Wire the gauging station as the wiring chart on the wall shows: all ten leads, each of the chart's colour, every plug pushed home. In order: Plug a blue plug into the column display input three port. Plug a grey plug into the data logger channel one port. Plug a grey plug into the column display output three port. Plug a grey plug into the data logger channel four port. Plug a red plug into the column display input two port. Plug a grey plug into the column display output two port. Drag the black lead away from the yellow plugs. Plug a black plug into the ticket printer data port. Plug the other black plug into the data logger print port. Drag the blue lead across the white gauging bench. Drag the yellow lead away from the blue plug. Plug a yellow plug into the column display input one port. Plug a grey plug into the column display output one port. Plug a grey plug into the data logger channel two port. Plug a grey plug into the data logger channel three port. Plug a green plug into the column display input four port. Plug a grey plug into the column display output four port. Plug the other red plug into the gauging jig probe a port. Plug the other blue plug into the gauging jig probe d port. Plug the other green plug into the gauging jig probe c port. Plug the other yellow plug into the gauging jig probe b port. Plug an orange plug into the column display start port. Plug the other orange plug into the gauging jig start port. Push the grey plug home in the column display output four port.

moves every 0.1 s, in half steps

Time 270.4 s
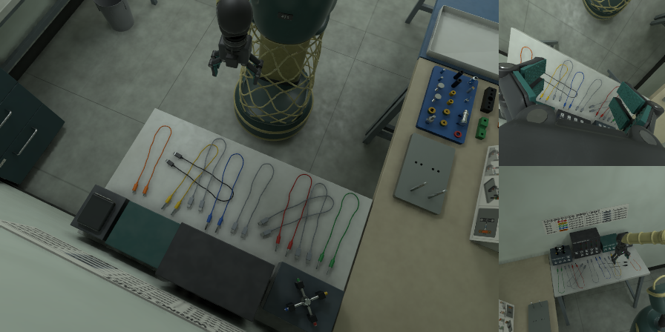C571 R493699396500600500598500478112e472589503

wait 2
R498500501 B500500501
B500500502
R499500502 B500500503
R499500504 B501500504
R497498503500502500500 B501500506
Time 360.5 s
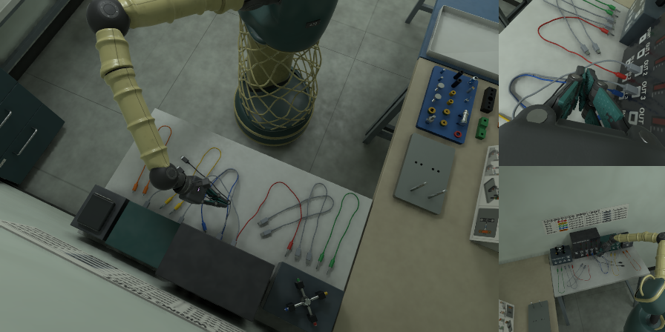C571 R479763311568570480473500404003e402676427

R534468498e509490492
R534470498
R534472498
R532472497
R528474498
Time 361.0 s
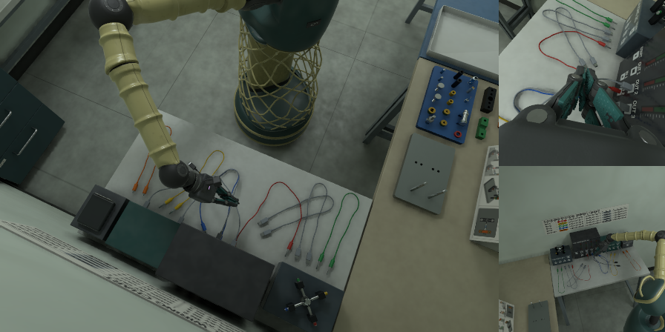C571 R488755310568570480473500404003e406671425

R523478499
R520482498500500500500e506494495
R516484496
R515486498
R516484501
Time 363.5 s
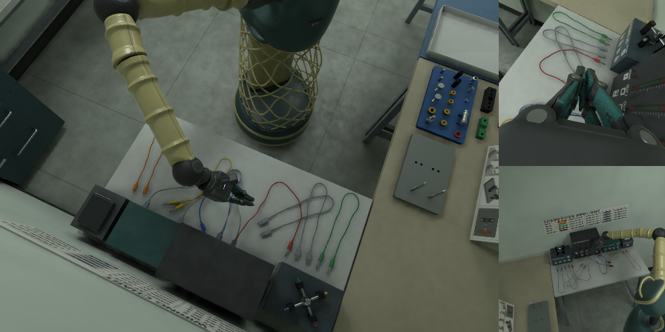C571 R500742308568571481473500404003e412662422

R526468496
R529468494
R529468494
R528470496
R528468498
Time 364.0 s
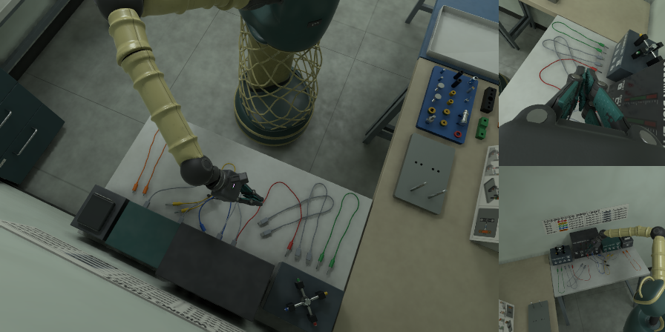C571 R508734306568571481473500404003e417657420

R526468497e514486496
R526468496
R526470496
R524474497
R520476498
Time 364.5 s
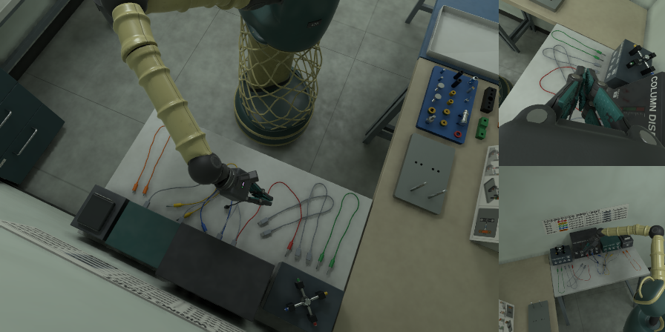C571 R514726305568571481473500404003e421652419

R517478499
R515482498
R511490499
hold
hold
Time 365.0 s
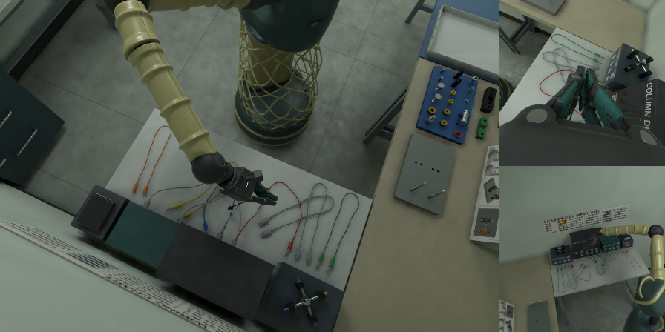C571 R516723305568571481473500404003e424650419

hold
hold
hold
R503496503
R505496504
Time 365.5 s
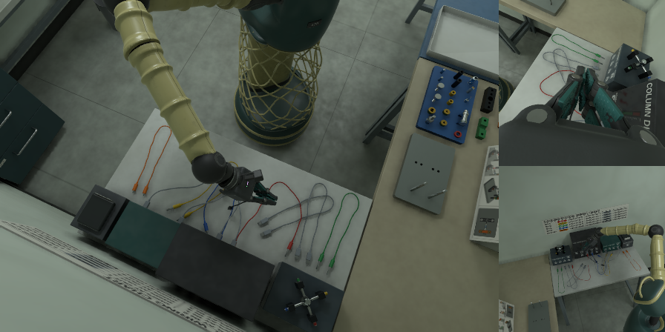C571 R516723305568570480473500404003e424650419

hold
hold
hold
R504484501
R506470502e501492502
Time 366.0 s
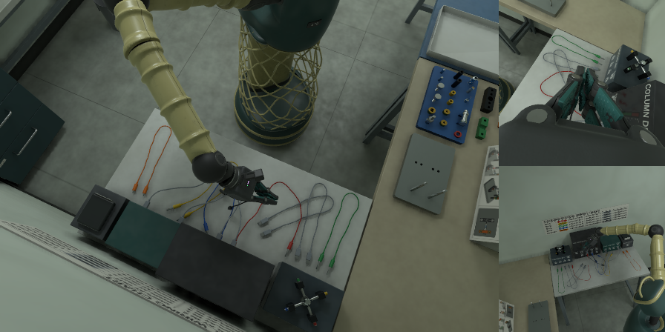C571 R517721305568570481473500404003e424649419

R508458502
R510456503
R510454503
R508454502
R506454506e503484509
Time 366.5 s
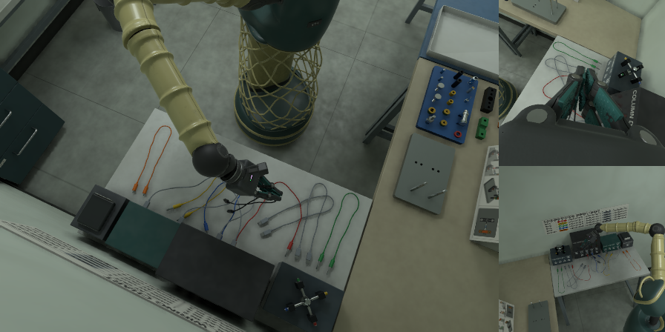C571 R519709305568571480473500404003e426644421

R506454508
R501452511
R498454512
R494456513
R491458514e492492519
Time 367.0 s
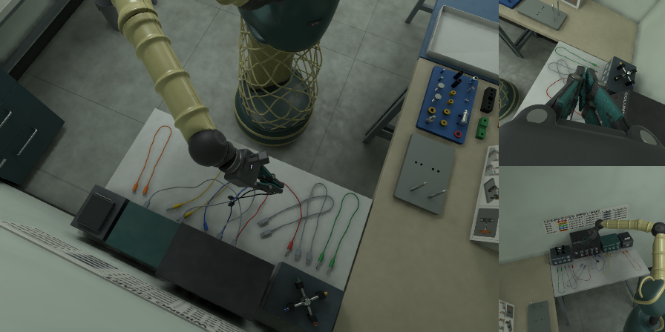C571 R518698308568571480473500404003e426639425

R489458515
R487458517
R487458517
R488460517
R489462515
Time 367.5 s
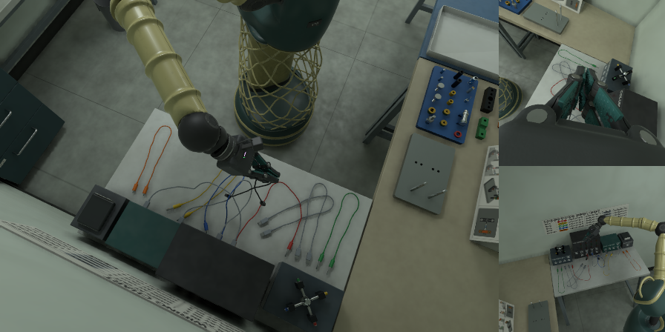C571 R514687312568570480472500404003e423637431

R487464515e491494516
R490466514
R490470512
R493474510
R495478509
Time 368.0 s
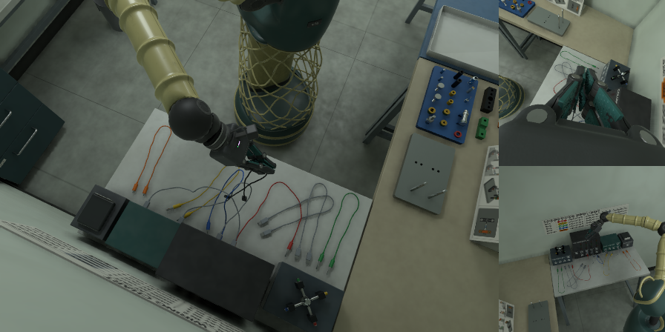C571 R511679315568570480473500404003e421635436

R498486506
R499494502
hold
hold
hold
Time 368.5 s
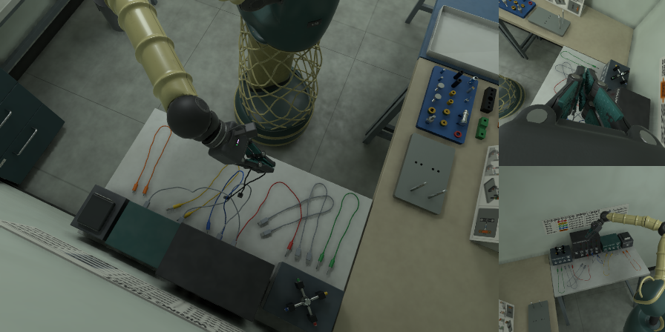C571 R511678315568571481473500404003e421634436

hold
hold
hold
hold
hold
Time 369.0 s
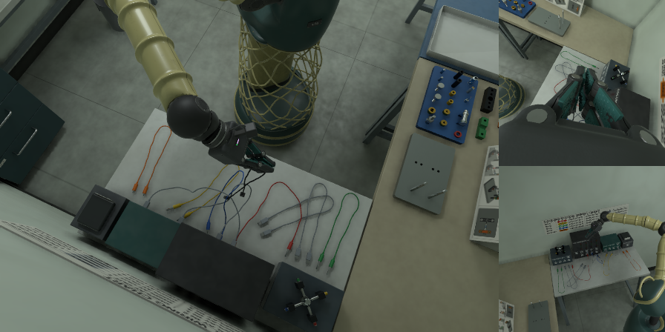C571 R511678315568571481473500404003e421634436

hold
hold
hold
hold
hold
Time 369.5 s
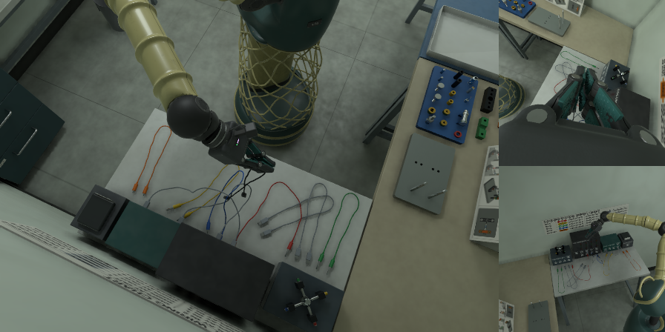C571 R511678315568571481473500404003e421634436

hold
hold
hold
hold
hold
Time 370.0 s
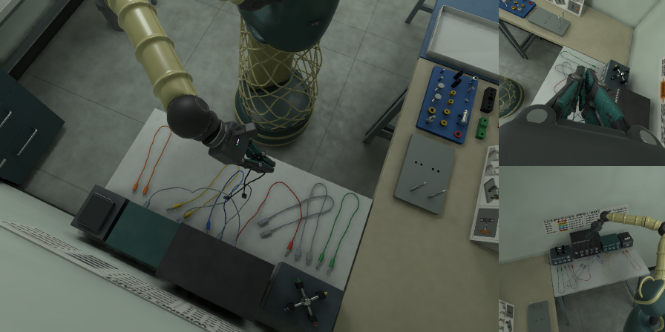C571 R511678315568571481473500404003e421634436

hold
hold
hold
hold
hold
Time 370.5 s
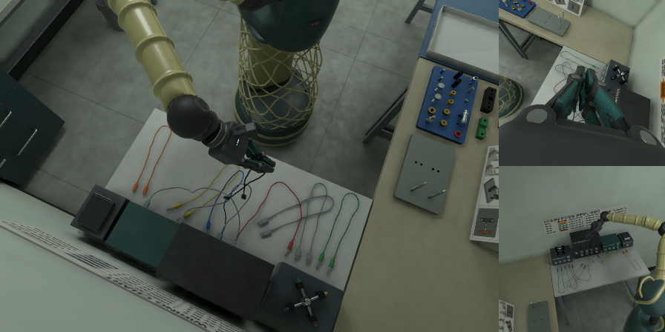C571 R511678315568571481473500404003e421634436

hold
hold
hold
hold
hold
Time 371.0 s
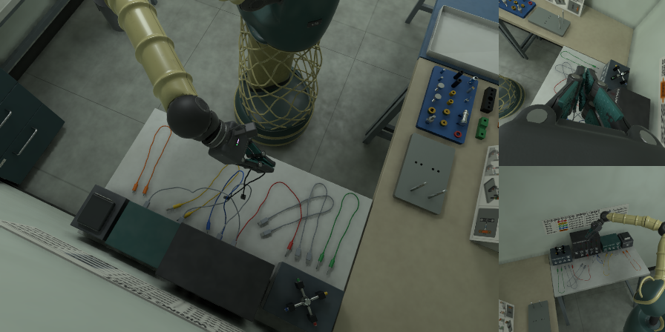C571 R511678315568571481473500404003e421634436

hold
hold
hold
hold
hold
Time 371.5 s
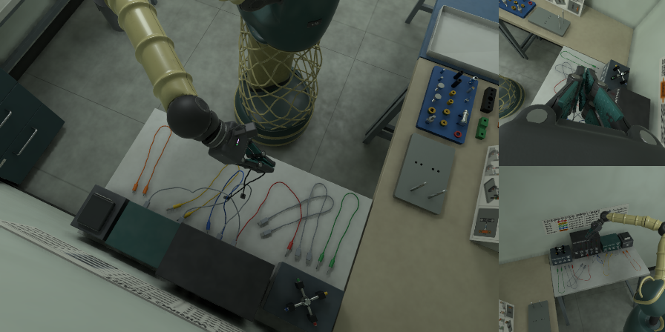C571 R511678315568571481473500404003e421634436

hold
hold
hold
hold
hold
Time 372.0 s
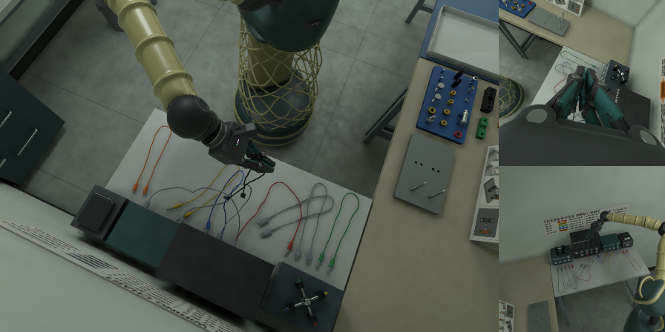C571 R511678315568571481473500404003e421634436

hold
hold
hold
Re506494502
Re521474506
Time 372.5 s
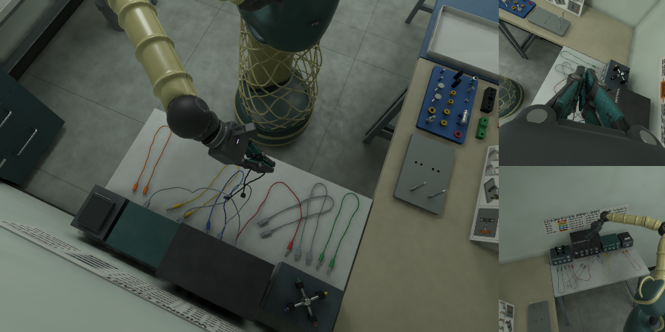C571 R510678315568570481473500404003e422634436

Re534458511
Re540452512
Re543454511
Re545454510
Re546456508
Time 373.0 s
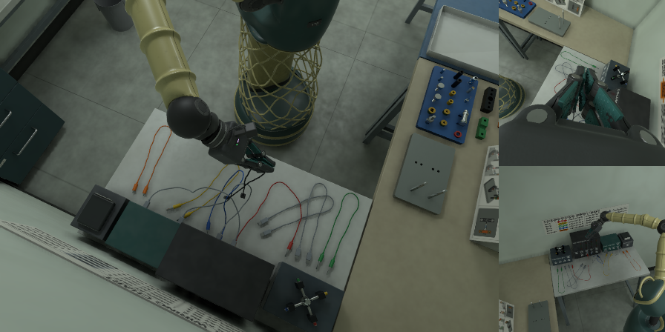C571 R511678315568570481473500404003e432622439

Re548458508
Re550460507
Re550462507
R502498501499506502500
R499498502499514502500
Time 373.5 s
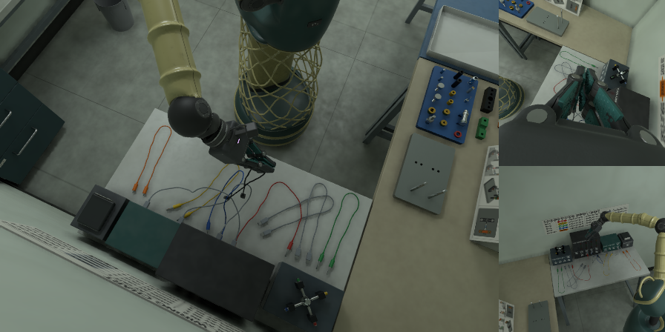C571 R511678315567571478470500405003e443612442

R498498501500520500500
R499496504500526500500e523472528
R501498502500530500500e560450535
R501496502500532500500e603432538
R501496502499534502500e619432534
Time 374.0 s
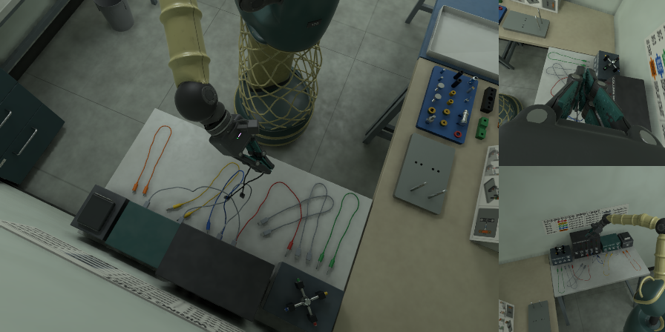C571 R510678315560570462446500416003e456602450

R499496502499534502500e613444533
R496498501500534500500e600458528
R494498500500534500500e592468526
R496498501499534502500e590472526
R499496504499534502500
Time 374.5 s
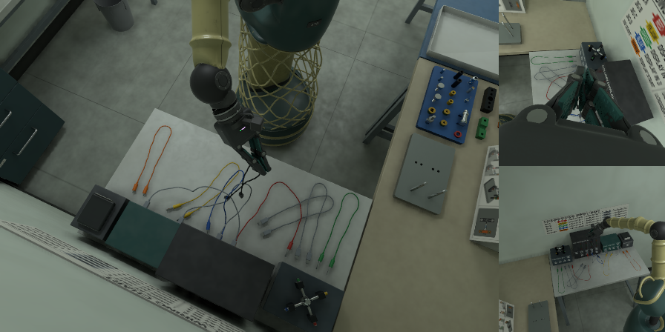C571 R509677316545570445423500437003e482591458

R499496504500534500500
R495496503500534500500
R496498501502534501500
R499498502502534501500
R501496502499534502500
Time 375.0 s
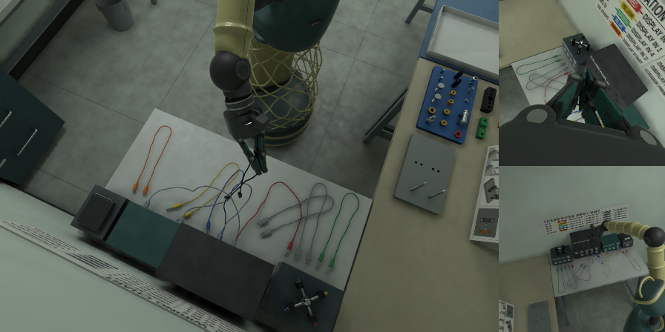C571 R508677316526571434407501464003e502587463

R498496501499534502500
R495498503499534502500
R498500501500534500500
R498498501500534500500
R498496501500534500500
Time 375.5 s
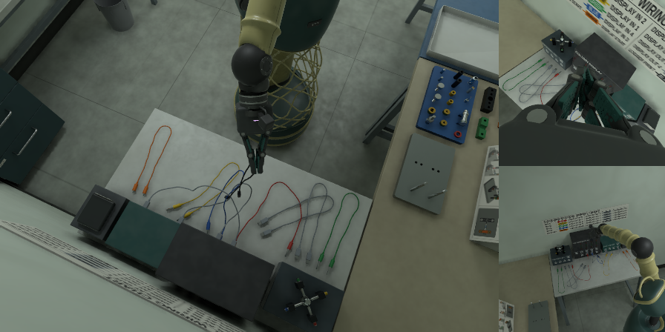C571 R506676316504571429400501495003e529589465

R498498501499532502500
R499498502499526502500
Re532510499
Re475490505
Re451482508
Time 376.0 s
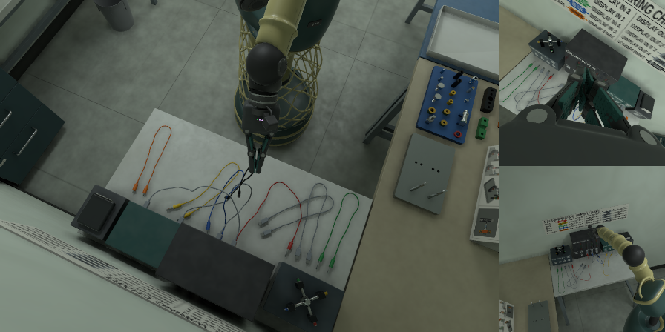C571 R506676316493570429400500509003e545593465

R498500501501500498500e450482508
Re452484506
Re456488506
R501498502500504500500e480496502
R496498501500518500500
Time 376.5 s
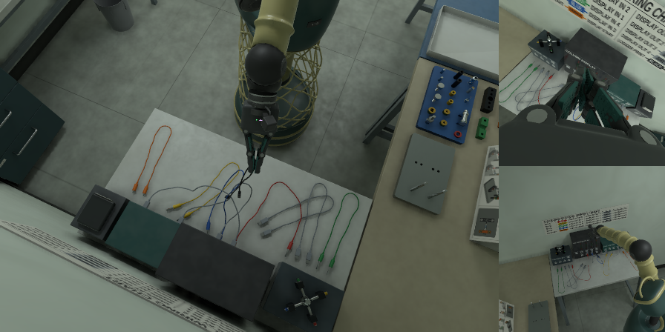C571 R505676317492571430401501512003e534590466

R499498502500526500500
R506498502499520502500
hold
hold
hold
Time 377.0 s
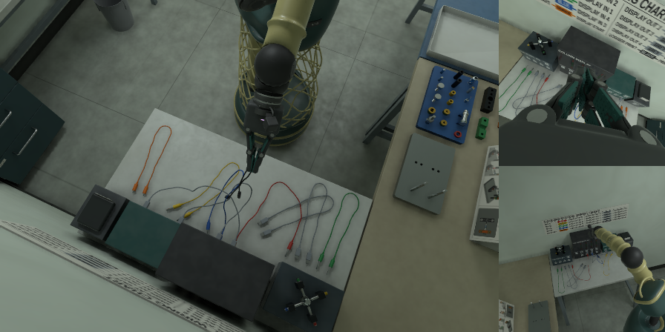C571 R505676317483570431403500523002e548594465

hold
hold
R502498501
hold
R498500499
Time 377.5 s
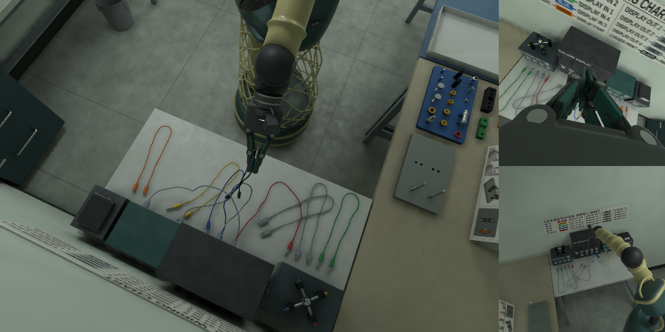C571 R505676317483570431403500523002e548594465

hold
R500498500
hold
hold
hold
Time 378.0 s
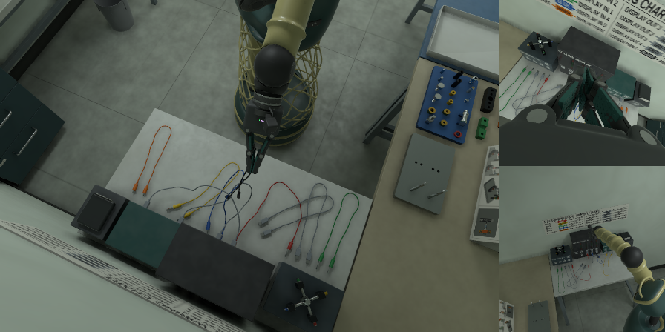C571 R505676316483570431403500523002e548594464

hold
hold
hold
hold
hold
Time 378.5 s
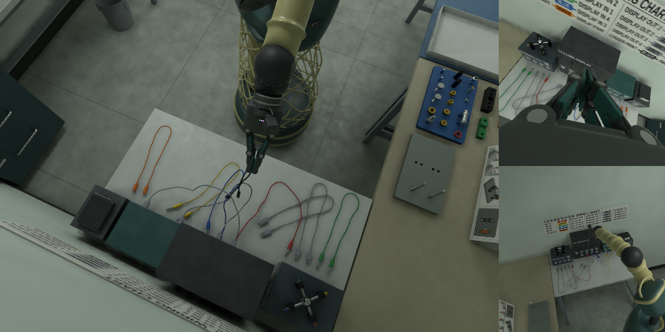C571 R505676316483570431403500523002e548594464

hold
hold
hold
hold
hold
